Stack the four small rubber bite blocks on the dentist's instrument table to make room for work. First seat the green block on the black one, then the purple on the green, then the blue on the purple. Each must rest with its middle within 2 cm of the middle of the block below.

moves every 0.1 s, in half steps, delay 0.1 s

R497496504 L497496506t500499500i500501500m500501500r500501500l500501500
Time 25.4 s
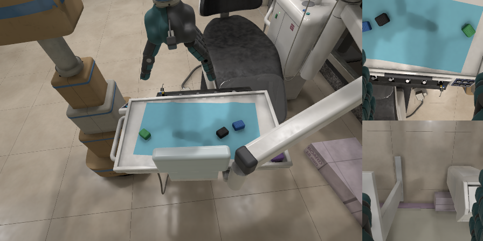C554 R302621272501600500600499510157t500404681i543593684m514593684r486593684l457593684e284566354 L486590361499600500400499490156t500597680i543407683m514407683r486407683l457407683e494524444

L486504502498496500500t500494500i500506500m500506500r500506500l500506500
L468518495498488502500t500488500i500512500m500512500r500512500l500512500
L451538490498480502500t500488500i500512500m500512500r500512500l500512500
L439556486498474502500t500489500i500511500m500511500r500511500l500511500
L436568484498470502500t500490499i500511500m500511500r500511500l500511500
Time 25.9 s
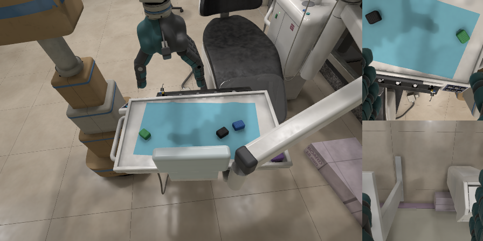C554 R302621272500600500600500510157t500404681i543593684m514593684r486593684l457593684e284566354 L479596358498600499402498479142t500586681i543418684m514418684r486418684l457418684e493534442

L440570484498468500500t500490499i500511500m500511500r500511500l500511500
L442570485498468500500t500490500i500511500m500511500r500511500l500511500
L445568487498468500500t500489500i500511500m500511500r500511500l500511500
L447564488498468500500t500489500i500511500m500511500r500511500l500511500
L447562488500468500500t500489500i500511500m500511500r500511500l500511500
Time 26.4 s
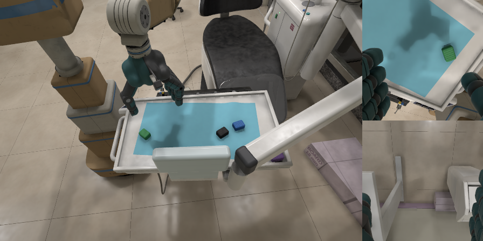C554 R302621272500600500600500510157t500404681i543593684m514593684r486593684l457593684e284566354 L463616353498600497413497450113t500573681i543434684m514434684r486434684l457434684e480567436

L450558486500468500500t500489500i500511500m500511500r500511500l500511500
L448554486500466500500t500489500i500511500m500511500r500511500l500511500
L450542486500470500500t500489500i500511500m500511500r500511500l500511500
L457528489500478500500t500489500i500512500m500512500r500512500l500512500
L471516493500486500500t500489500i500505500m500505500r500505500l500505500
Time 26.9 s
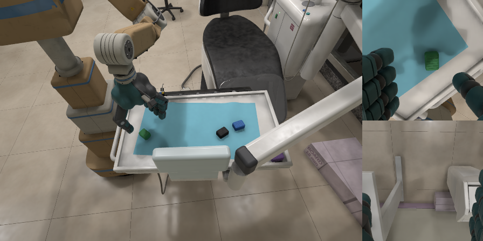C554 R302621272500600500600500510157t500404681i543593684m514593684r486593684l457593684e284566354 L449630349498600497432496427084t500559681i543450684m514450684r486450684l457450684e460588431

Lt500489500i500505500m500505500r500505500l500505500
Lt500497499
Lt500491499i500506499m500506499r500506499l500506499
Lt500496500i500502500m500502500r500502500l500502500
Lt500494499i500503499m500503499r500503499l500503499
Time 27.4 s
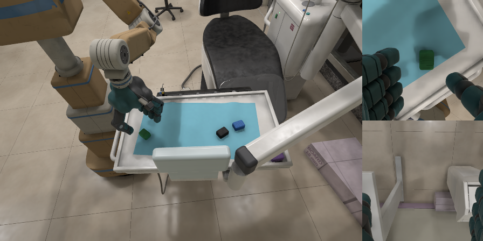C554 R302621272500600500600500510157t500404681i543593684m514593684r486593684l457593684e285566354 L447632348498600497435497424066t500549680i543457684m514457684r486457684l457457684e455591430

Lt500499500i500499500m500499500r500499500l500499500
L497492504
hold
hold
hold
L500526490502500498500t500495500i500505500m500505500r500505500l500505500
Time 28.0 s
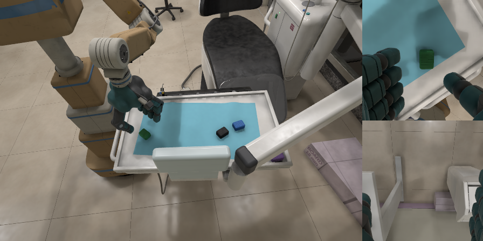C554 R302621272500600500600500510157t500404681i543593684m514593684r486593684l457593684e285566354 L447631348498600497435497424063t500546680i543457683m514457683r486457683l457457683e456591430

L501554480505500497500
L501558484
L500546490500500498500t500495500i500504500m500504500r500504500l500504500
L500532498t500495500i500502500m500502500r500502500l500502500
L498518502t500498500i500502500m500502500r500502500l500502500
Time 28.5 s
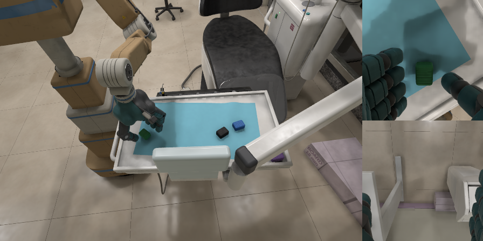C554 R302621272500600500600500510157t500404681i543593684m514593684r486593684l457593684e285566354 L448643344499600500435499424055t500542680i543462683m514462683r486462683l457462683e449595427

Lt500496500i500502500m500502500r500502500l500502500
L498498502t500499500i500501500m500501500r500501500l500501500
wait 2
Lt500497500i500503500m500503500r500503500l500503500
Lt500492500i500508500m500508500r500508500l500508500
Lt500488500i500512500m500512500r500512500l500512500
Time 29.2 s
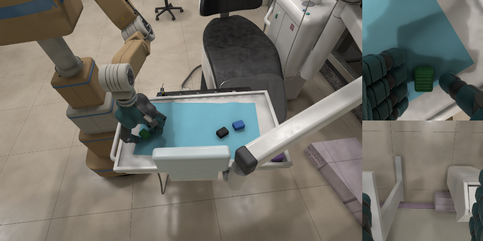C554 R302621272500600500600500510157t500404681i543593684m514593684r486593684l457593684e285566354 L448646344500600499435499424049t500539680i543464683m514464683r486464683l457464683e447596427

Lt500488500i500512500m500512500r500512500l500512500
Lt500492500i500506500m500506500r500506500l500506500
Lt500496499i500501500m500501500r500501500l500501500
Lt500492497i500502499m500502499r500502499l500502499
Lt500488495i500504498m500505498r500505498l500504498
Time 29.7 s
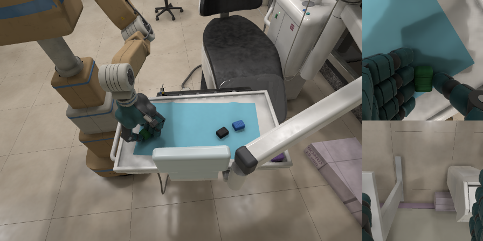C554 R302621272500600500600500510157t500404681i543593684m514593684r486593684l457593684e285566354 L448646344500600499435499424027t500529681i543476684m514476684r486476684l457476684e447596427

Lt500488496i500505498l500505498
Li500506498m500506498r500506498l500505498
Li500505499l500505499
hold
hold
L498470502500498498500
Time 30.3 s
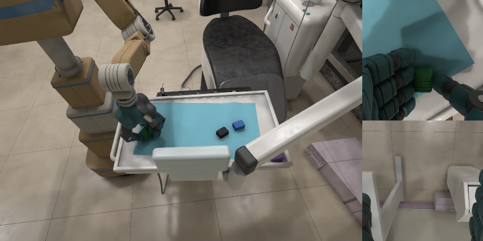C554 R302621272500600500600500510157t500404681i543593684m514593684r486593684l457593684e285566354 L448646344500600499435499424025t500527679i543476683m514476683r486476683l457476683e447596427

L504444501502496498500
L529434498505484497500
L557438499507472497500
L573452499507466497500
L579464500507464497500
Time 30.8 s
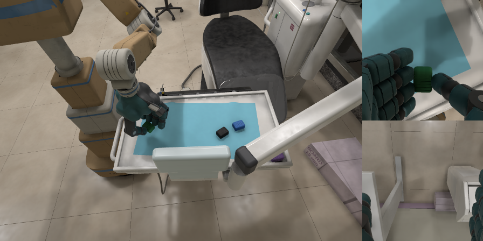C554 R302621272501600500600500510157t500404681i543593684m514593684r486593684l457593684e285566354 L456633344502600503447504415025t500527679i543476683m514476683r486476683l457476683e456590424

L579474500507464497500
L577478500505464497500
L573482499502466498500
L573484501500464498500
L573486501501464496500
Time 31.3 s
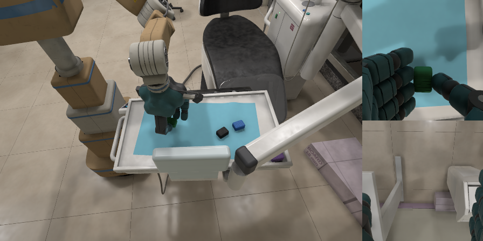C554 R302621272500600500600500510157t500404681i543593684m514593684r486593684l457593684e284566354 L477628343501600509478509403025t500527679i543476683m514476683r486476683l457476683e469577421

L571488501499464496500
L568490503499466496500
L566492502496466497500
L567494500494464497500
L564496502495464495500
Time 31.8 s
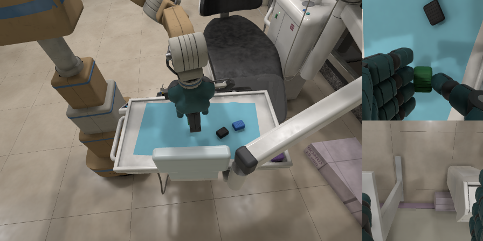C554 R302621272500600500600500510157t500404681i543593684m514593684r486593684l457593684e284566354 L497627343499600508512509401024t500527679i543476683m514476683r486476683l457476683e476568419

L562496504495466495500
L562496502494466497500
L560500503492464497500
L558502503493466495500
L546500503493474495500
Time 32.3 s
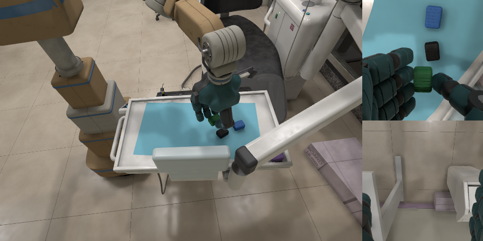C554 R302621272500600500600500510157t500404681i543593684m514593684r486593684l457593684e284566354 L515628343499600504544504410024t500527679i543476683m514476683r486476683l457476683e479562417

L532500503495480495500
L515498504496488497500
hold
L497494504498500498500
hold
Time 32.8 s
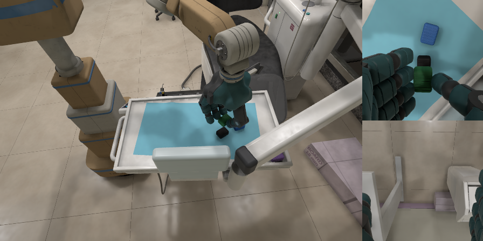C554 R302621272500600500600500510157t500404681i543593684m514593684r486593684l457593684e284566354 L521629343500600500555500417024t500527679i543476683m514476683r486476683l457476683e480559416

hold
hold
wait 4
L494518501
L492540499
L492546499500498500500
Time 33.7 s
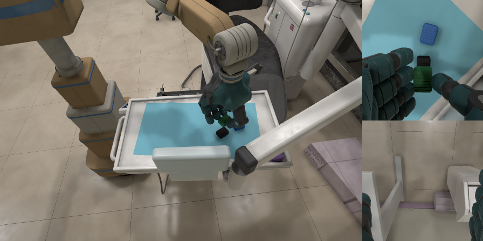C554 R302621272500600500600500510157t500404681i543593684m514593684r486593684l457593684e284566354 L521631343500600500555500417024t500527679i543476683m514476683r486476683l457476683e480560416

L494536499
L498522502
L497510504
L497502504
hold
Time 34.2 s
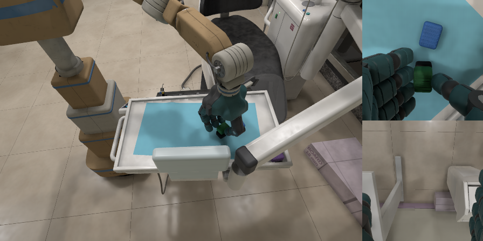C554 R302621272500600500600500510157t500404681i543593684m514593684r486593684l457593684e284566354 L520641342500600500556500417024t500527679i543476683m514476683r486476683l457476683e476564413

hold
hold
Lt500493498i500504499l500504499
Lt500498500i500501500m500502500r500502500l500501500
Lt500501500i500499500m500499500r500499500l500499500
Lt500501500i500498500m500498500r500498500l500498500
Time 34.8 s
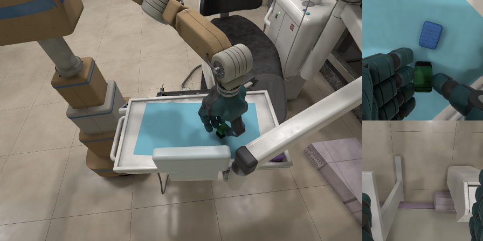C554 R302621272500600500600500510157t500404681i543593684m514593684r486593684l457593684e284566354 L520641342500600500556500417026t500527680i543476683m514476683r486476683l457476683e476564413

Lt500502500i500498500m500498500r500498500l500498500
Lt500502500i500497500m500497500r500497500l500497500
Lt500506500i500494500m500493500r500493500l500494500
Lt500512500i500488500m500488500r500488500l500488500
Lt500517500i500484500m500484500r500484500l500484500
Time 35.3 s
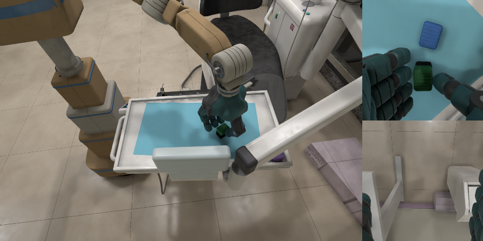C554 R302621272500600500600500510157t500404681i543593684m514593684r486593684l457593684e284566354 L520641342500600500556500417034t500531680i543471683m514471683r486471683l457471683e476564413

Lt500520500i500482500m500482500r500482500l500482500
Lt500522500i500481500m500481500r500481500l500481500
Lt500523500i500481500m500481500r500481500l500481500
Lt500523500i500480500m500480500r500480500l500480500
Lt500523500i500480500m500480500r500480500l500480500
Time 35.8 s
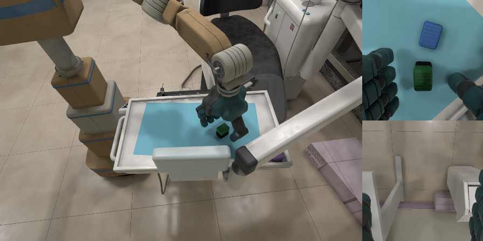C554 R302621272500600500600500510157t500404681i543593684m514593684r486593684l457593684e284566354 L520641342500600500556500417086t500556680i543445684m514445684r486445684l457445684e476564413

Lt500522500i500480500m500480500r500480500l500480500
Lt500522500i500482500m500482500r500482500l500482500
Lt500522499i500486500m500486500r500486500l500486500
Lt500517501i500482500m500482500r500482500l500482500
hold
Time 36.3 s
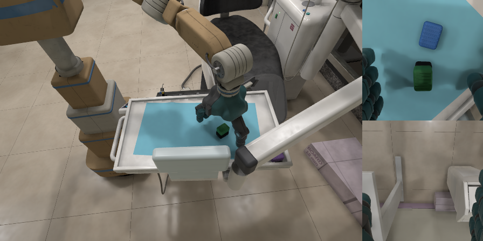C554 R302621272500600500600500510157t500404681i543593684m514593684r486593684l457593684e284566354 L520641342500600500556500417142t500586681i543418684m514418684r486418684l457418684e476564413

hold
Lt500504499
hold
L497490504
L495468503
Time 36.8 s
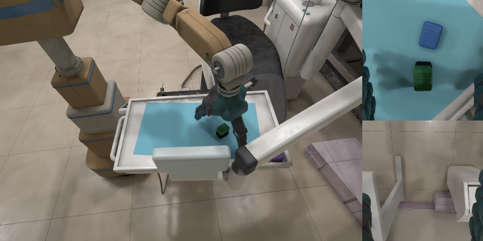C554 R302621272500600500600500510157t500404681i543593684m514593684r486593684l457593684e284566354 L520641342500600500556500417156t500595681i543406684m514406684r486406684l457406684e476564413

L497444504498502500500
L498436512488508496500
L495442519481516493500
L497444522475520492500
L504442515471520491500
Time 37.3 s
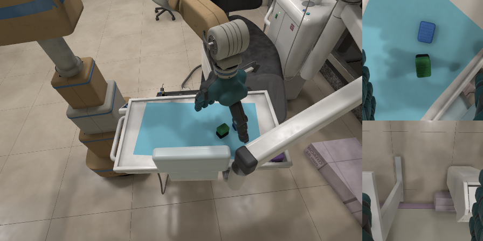C554 R302621272501600500600499510157t500404681i543593684m514593684r486593684l457593684e284566354 L520628344504599490549490413156t500596680i543406684m514406684r486406684l457406684e482560425

L511442510471520491500
L515440504471520493500
L522440501469520493500
L527440498467518493500
L531442495467516493500
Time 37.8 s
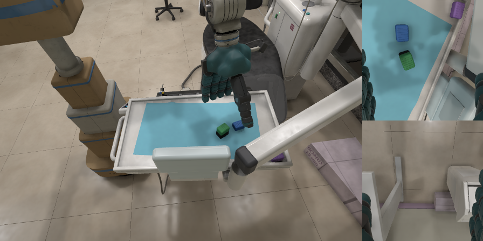C554 R302621272501600500600499510157t500404681i543593684m514593684r486593684l457593684e284566354 L525614345508592463531462413156t500596680i543406684m514406684r486406684l457406684e491543447

L533442493467514493500
R497498504 L536444491465512492500
L536446489465510492500
L536450489467506493500
L534452491469504491500
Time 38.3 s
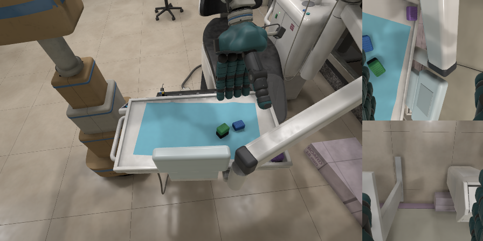C554 R302621272501600500600499510157t500404681i543593684m514593684r486593684l457593684e284566354 L534600341507576436519435426156t500596680i543406684m514406684r486406684l457406684e493526456

L530456491471504491500
L530456492473502492500
L528460492475502494500
L526460492475500494500
L524460492473498492500
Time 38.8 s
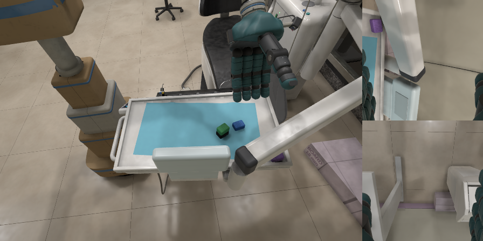C554 R302621272501600500600500510157t500404681i543593684m514593684r486593684l457593684e284566354 L543590337510557418513418444156t500596680i543406684m514406684r486406684l457406684e493524457

L524462492473498492500
L524462492475496492500
L520462491475496490500
L515466494479496491500
L508474499485496494500
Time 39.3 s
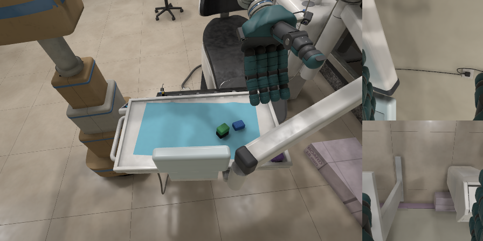C554 R302621272500600500600500510157t500404681i543593684m514593684r486593684l457593684e284566354 L550581332516536408507407465156t500596680i543406684m514406684r486406684l457406684e492529457

L502484502
L497490506496498499500
hold
L493494509
hold
